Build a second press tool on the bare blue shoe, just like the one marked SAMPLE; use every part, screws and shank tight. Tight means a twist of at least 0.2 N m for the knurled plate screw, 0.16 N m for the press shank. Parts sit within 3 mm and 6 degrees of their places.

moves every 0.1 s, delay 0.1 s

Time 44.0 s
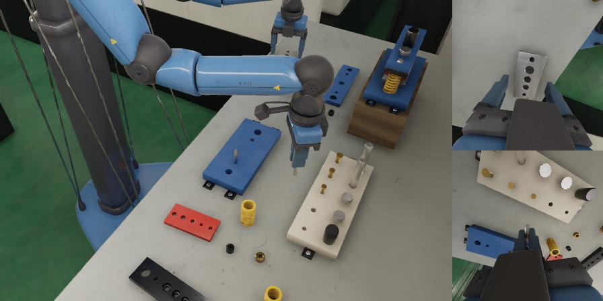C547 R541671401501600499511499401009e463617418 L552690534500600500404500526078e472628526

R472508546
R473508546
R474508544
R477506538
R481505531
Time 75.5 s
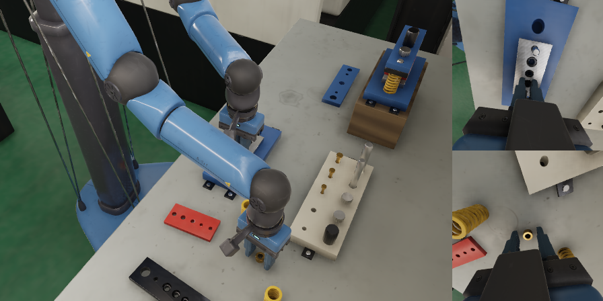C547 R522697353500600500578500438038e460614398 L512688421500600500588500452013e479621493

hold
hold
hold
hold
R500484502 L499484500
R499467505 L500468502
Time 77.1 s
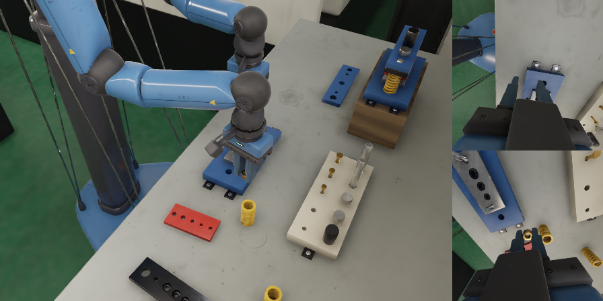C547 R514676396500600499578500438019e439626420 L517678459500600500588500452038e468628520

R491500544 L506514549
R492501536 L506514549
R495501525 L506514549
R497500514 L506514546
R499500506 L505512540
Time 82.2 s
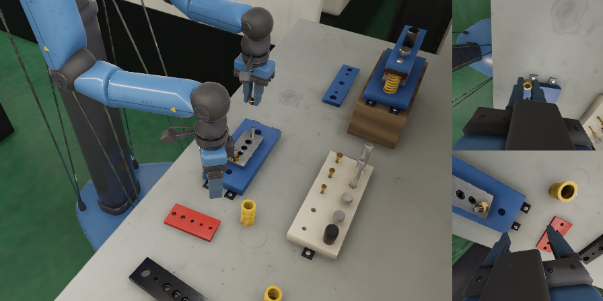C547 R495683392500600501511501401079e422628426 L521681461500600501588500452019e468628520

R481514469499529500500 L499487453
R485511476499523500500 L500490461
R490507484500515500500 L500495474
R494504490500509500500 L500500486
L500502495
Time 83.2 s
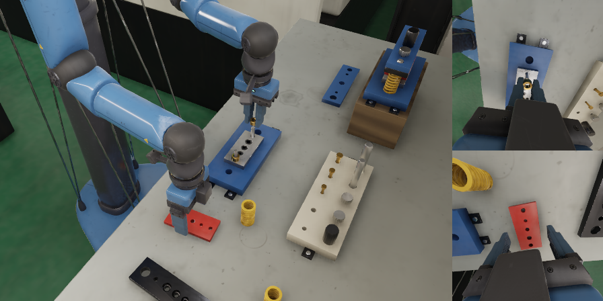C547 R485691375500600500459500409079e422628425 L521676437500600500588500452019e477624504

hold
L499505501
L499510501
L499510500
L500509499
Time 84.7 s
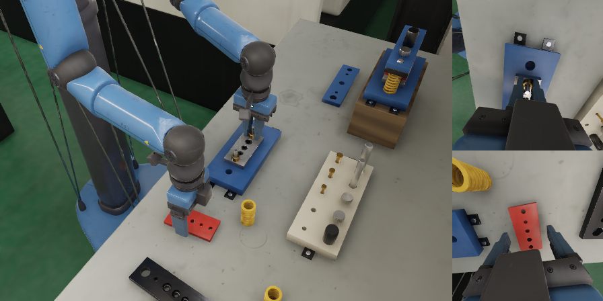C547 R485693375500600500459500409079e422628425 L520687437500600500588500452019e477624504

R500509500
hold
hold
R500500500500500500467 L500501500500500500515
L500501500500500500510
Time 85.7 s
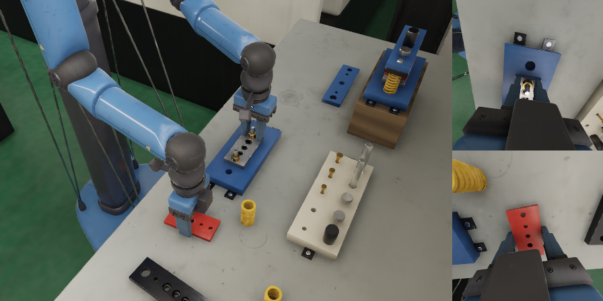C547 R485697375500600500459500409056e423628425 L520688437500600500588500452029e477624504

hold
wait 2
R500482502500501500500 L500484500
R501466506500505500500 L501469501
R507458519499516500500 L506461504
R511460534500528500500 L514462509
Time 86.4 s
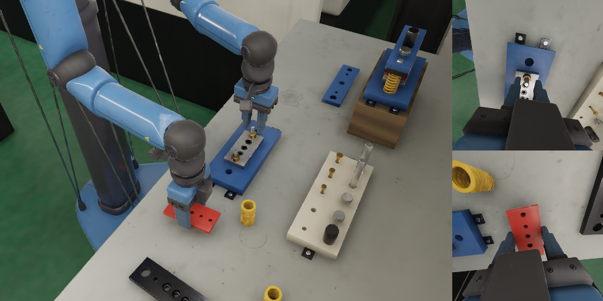C547 R485688377500600500453500412056e422628425 L521679437500600500588500452029e477624504

R513472543500534500500 L527476516
R514485546500537500500 L538493522
R515491547500539500500 L543505524
R516493547501539499500 L544510523501500500500
R515494547501538499500 L543512523
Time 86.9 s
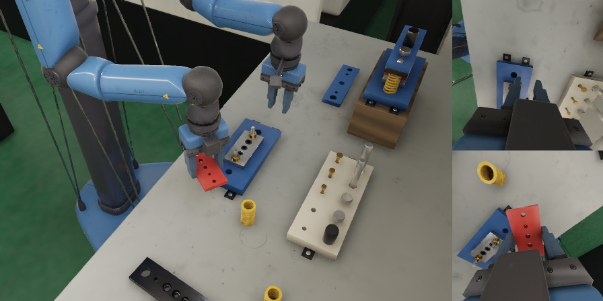C547 R493677401499600499408499460056e418628427 L539672447500600500588500452029e483623504

R514494547500538499500 L542511523
R514494546500538499500 L541511523
R513494544501536500500 L540510522
R512495538501531500500 L534509519
R510496530501524499500 L527507515
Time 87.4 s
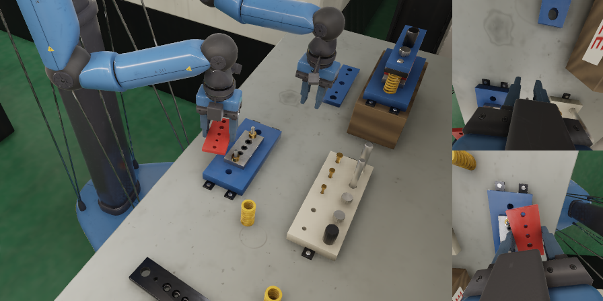C547 R500675425500600500404500528056e420628426 L561678459499600501588501452029e494620504

R506499519501516499500 L518504510
R503502510500509500500 L511502506
R501501505500504500500 L504501503
hold
R500498500
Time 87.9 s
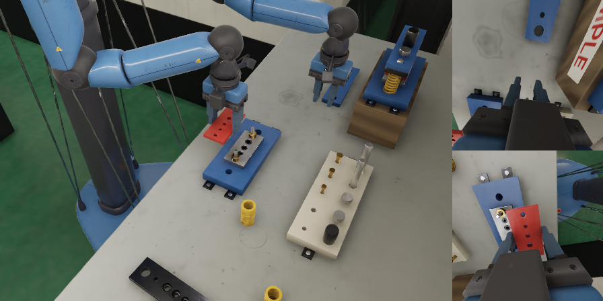C547 R502676433500600500412500548056e424628427 L569680463500600501588500452029e500617503

hold
hold
hold
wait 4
R509499496
R518500491
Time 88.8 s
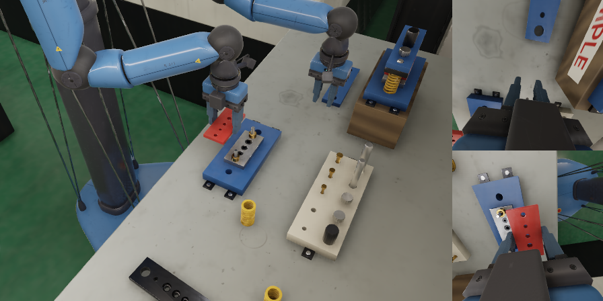C547 R503676433500600500412500548056e423628427 L569680463500600501588500452029e500617503

R523501488
R524501488500501500500
R519500490
R512499494
R505501497
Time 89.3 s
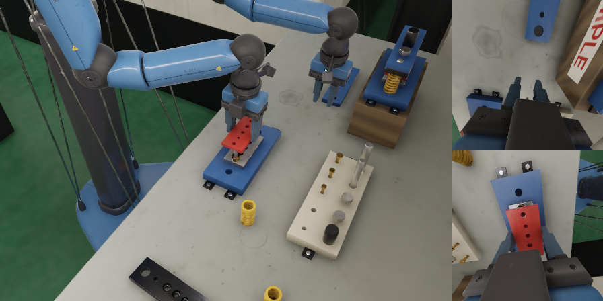C547 R514677427500600500413499549056e434627426 L569680463500600501588500452029e500617503

R501503500
R499504501
R499505501 L500499500
R500507500
R500508500
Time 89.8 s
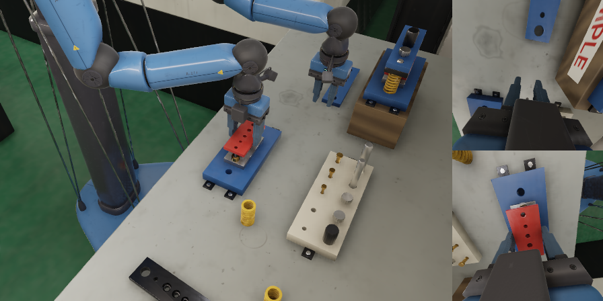C547 R515680427500600500413500548056e435627426 L569680463500600501588500452029e500617503

R499509500
R499509500
hold
hold
hold
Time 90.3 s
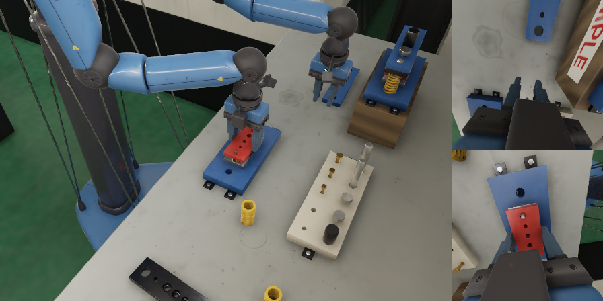C547 R515685426500600500413500548056e435627426 L569680463500600501588500452029e500617503

R500501500500500500515
R500501500500500500512
hold
hold
hold
hold
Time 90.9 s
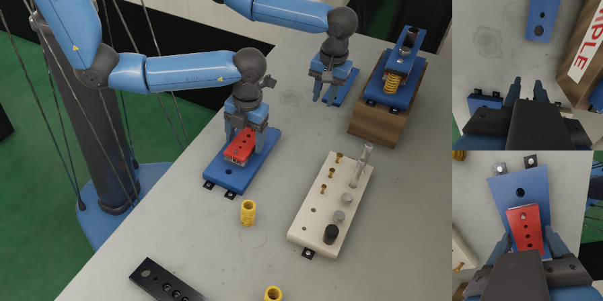C547 R515685426500600500413500548069e435627426 L569680463500600501588500452029e500617503

R500490500
R500475499
R504466490
R510465476
R516473463
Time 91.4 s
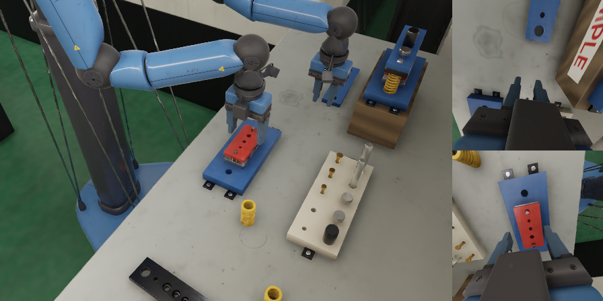C547 R516674423500600500412500548068e436627426 L569680463500600501588500452029e500617503

R519484455
R520491451
R520493450
R521493450
R520493451
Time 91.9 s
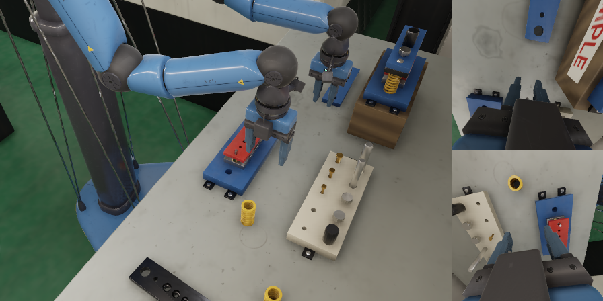C547 R527667398500600501413499548068e450623419 L569680463500600501588500452029e500617503

R520493451
R521494451
R521494451
R520494452
R518494456
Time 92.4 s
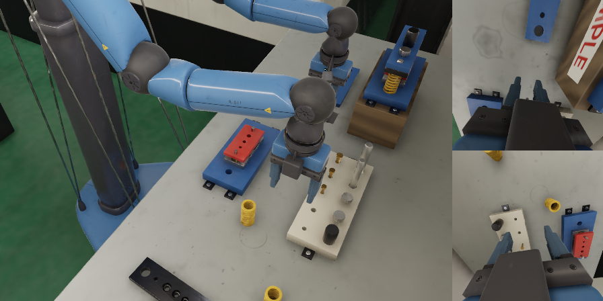C547 R538663371499600501413499548068e465614406 L569680463500600501588500452029e500617503

R516495462
R512496472
R508497482
R504498491
R501499497
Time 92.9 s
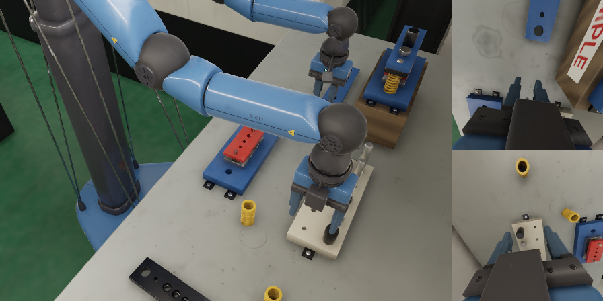C547 R545661354500600500413500548068e476602395 L569680463500600501588500452029e500617503

hold
R500499500
hold
B500500504
B500499515
B499497530
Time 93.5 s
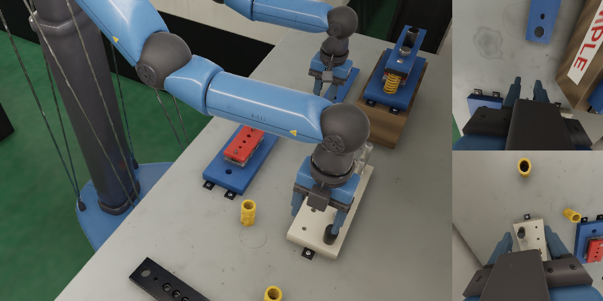C547 R546661355500600500412500548068e476602394 L569680464500600501588500453029e500617504

B499495545
B499495557
B499494565
B499494569
B499494568
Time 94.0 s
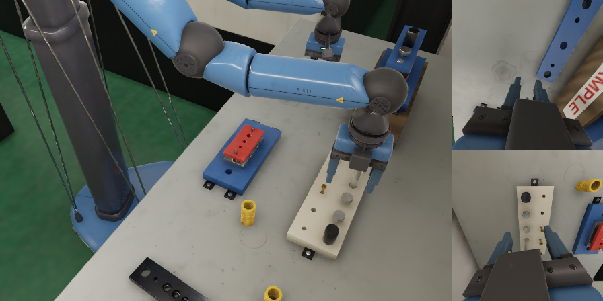C547 R568661380500600500404500529068e490602403 L569680491500600501596500471029e494617515

B499494564
B498495555
B499496543
B499498529
B500499514
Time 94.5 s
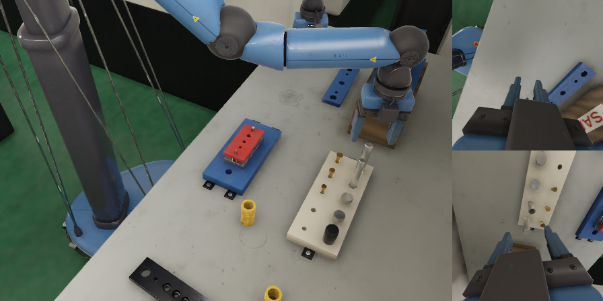C547 R585661410500600500400500509068e505602417 L562680519500600500600500491029e484617527

hold
hold
hold
hold
hold
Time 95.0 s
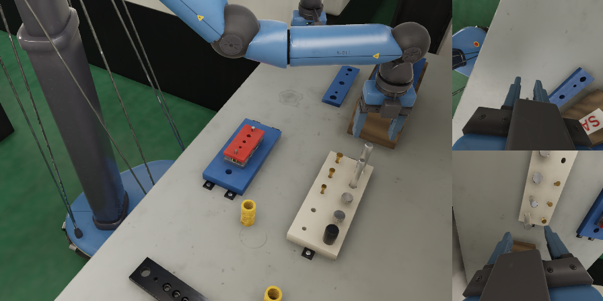C547 R586661412500600500400500508068e506602419 L562680520500600501600500493029e483617529

hold
hold
hold
hold
hold
hold
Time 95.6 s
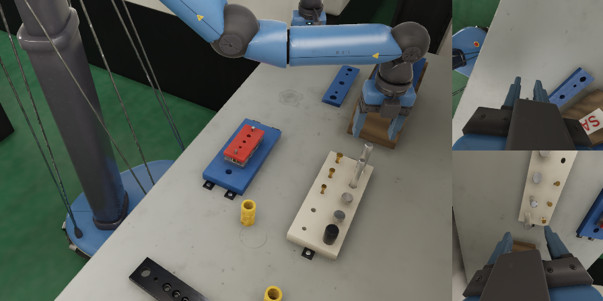C547 R586661411500600500400500508068e506602419 L562680520500600501600500493029e483617529

R499505500500500500470
R499510499
hold
hold
R500500500
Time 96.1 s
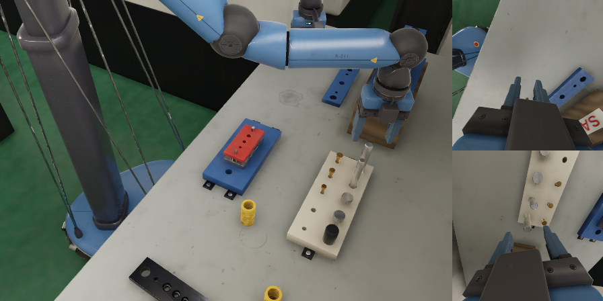C547 R586664411500600500400500508057e506602419 L562680520500600501600500493029e483617528

hold
hold
hold
R500511501
R500522501
R499527500
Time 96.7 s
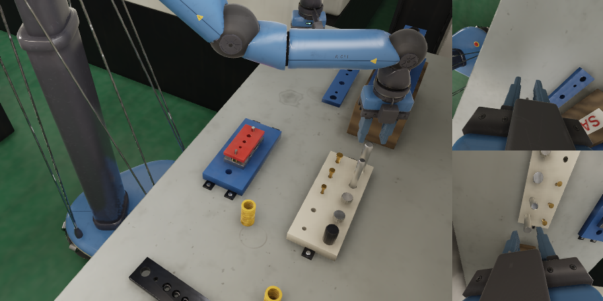C547 R586666411500600500400500508038e506601419 L562680520500600501600500493029e483617528

R500526500
R500520500
R500512500
R499506500
hold
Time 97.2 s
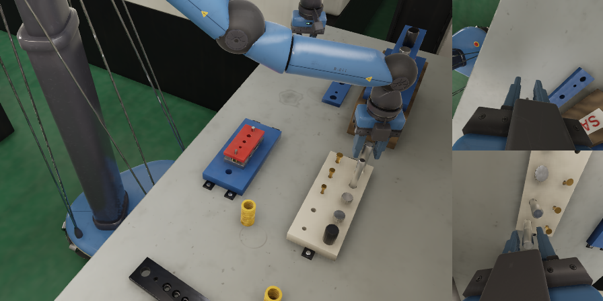C547 R586678411500600500400500508038e509599419 L562680520500600501600500493029e483617528

hold
R500500500500500500472
R500500500
hold
hold
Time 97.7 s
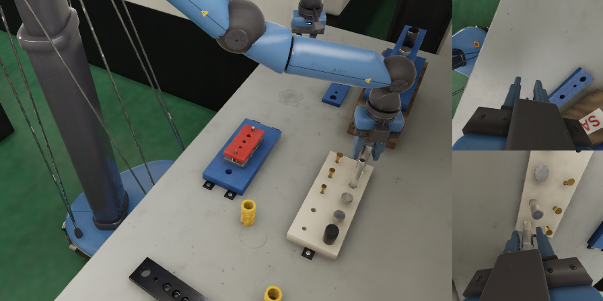C547 R586679411500600500400500508029e509599419 L562680520500600501600500493029e483617528

hold
hold
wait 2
R500483500
R498466501
R492455505
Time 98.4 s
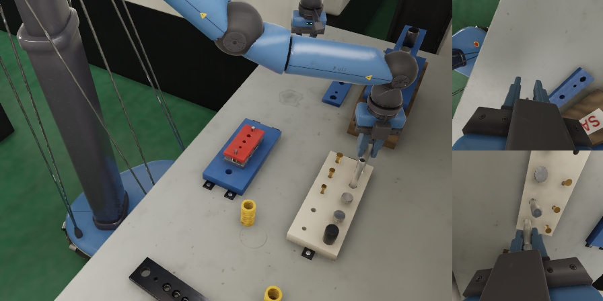C547 R586674411500600500400500508020e508600419 L562680520500600501600500493029e483617528

R481454510
R469465517
R459480522
R453492525
R452499526
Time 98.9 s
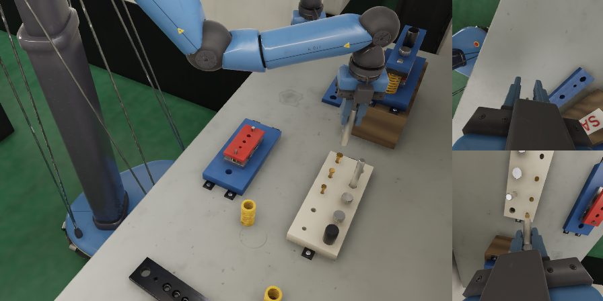C547 R571657419500600500400501508020e494612423 L562680520500600501600500493029e483617528

R452504526
R452506526
R452506526
R452506526
R452507526
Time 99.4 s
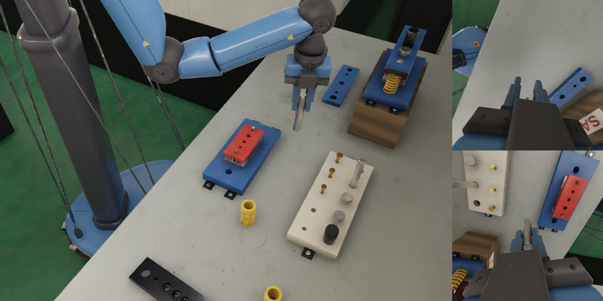C547 R547659432500600500400500508020e471624427 L562680520500600501600500493029e483617528

R455509524
R464514519
R474519514
R486517508
R495512503
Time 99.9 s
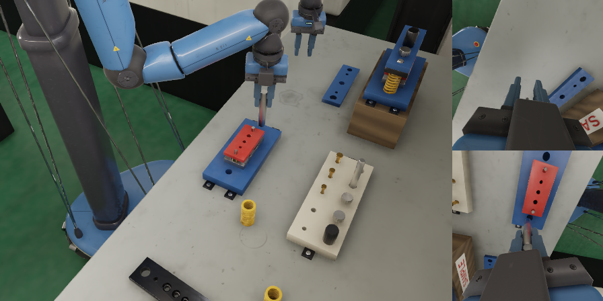C547 R525667444500600500400500508020e451628427 L562680520500600501600500493029e483617528

R499506501
hold
hold
hold
hold
hold
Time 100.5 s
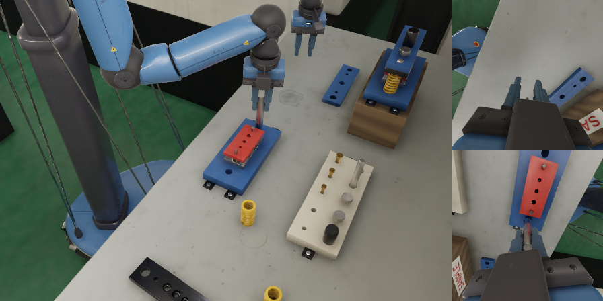C547 R525670444500600500400500508020e449628427 L562680520500600501600500493029e483617528

hold
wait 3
R499504500
R499509500
R499510501
R499508501
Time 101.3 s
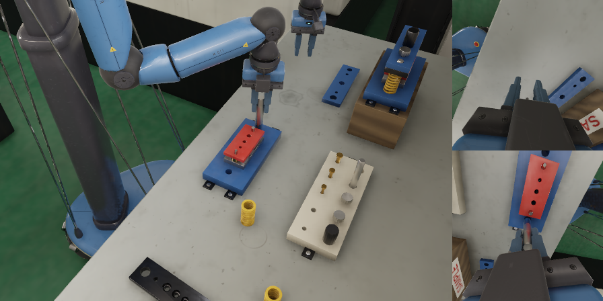C547 R525672444500600500400500508020e448628427 L562680520500600501600500493029e483617528

R500508500
R500509500
R500510500
R500510500
hold
